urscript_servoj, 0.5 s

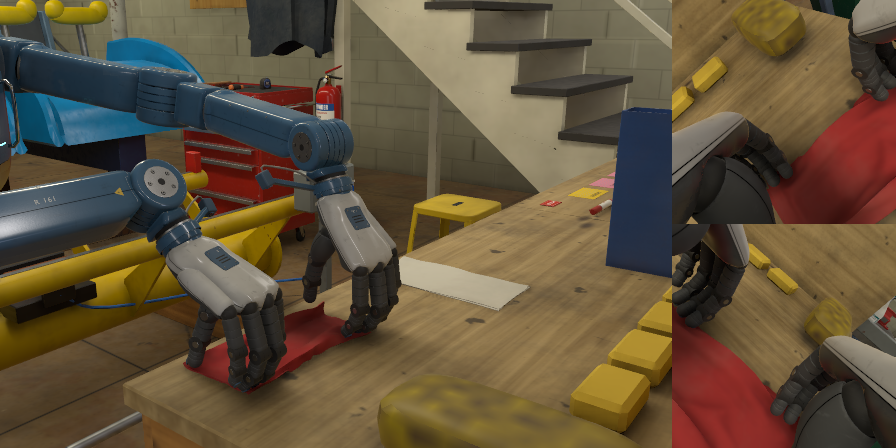R joints 27 70 -38 121 30 -81 79, 655 -486 881, 5 -3 -100, 83 -56 6, 86, tips 14 -25 171, 30 81 178, 6 82 177, -18 83 173, -40 86 155. L joints 81 -20 -90 34 82 -61 1, 794 -334 890, -16 19 -97, -58 77 24, 83, tips 19 2 177, 30 -103 178, 6 -103 177, -17 -105 172, -39 -108 155. Torso joints 380. Camera 681 -1382 1345, 10 96 -28, 99 -11 -1
servoj([0.4644, 1.2189, -0.6666, 2.1058, 0.5202, -1.4113, 1.3742]) # right
rq_move(95) # right
set_thumb([0.014, -0.025, 0.171]) # right
set_index([0.030, 0.081, 0.178]) # right
set_middle([0.006, 0.082, 0.177]) # right
set_ring([-0.018, 0.083, 0.173]) # right
set_little([-0.040, 0.086, 0.155]) # right
servoj([1.4051, -0.3513, -1.5665, 0.5848, 1.4365, -1.0714, 0.0245]) # left
rq_move(99) # left
set_thumb([0.019, 0.002, 0.177]) # left
set_index([0.030, -0.103, 0.178]) # left
set_middle([0.006, -0.103, 0.177]) # left
set_ring([-0.017, -0.105, 0.172]) # left
set_little([-0.039, -0.108, 0.155]) # left
set_torso([0.380])

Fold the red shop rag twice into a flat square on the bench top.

servoj([0.4602, 1.2171, -0.6696, 2.1038, 0.5159, -1.4080, 1.3767]) # right
rq_move(94) # right
set_index([0.030, 0.083, 0.178]) # right
set_middle([0.006, 0.083, 0.178]) # right
servoj([1.4021, -0.3608, -1.5708, 0.5662, 1.4356, -1.0777, 0.0167]) # left
rq_move(152) # left
set_thumb([0.023, -0.030, 0.178]) # left
set_index([0.030, -0.104, 0.178]) # left
set_middle([0.005, -0.104, 0.178]) # left
